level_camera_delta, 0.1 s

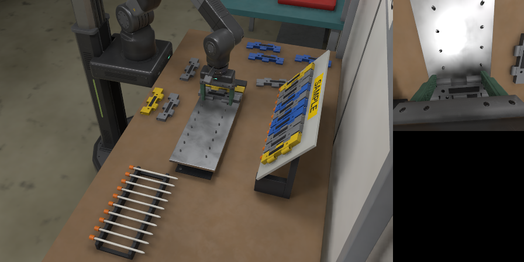R 61 913 1081, 1 100 0, -95 1 30, 88. Base. Camera 1009, -1 70 71, 100 1 0

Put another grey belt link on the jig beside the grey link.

R500503500500500500488 B500500500
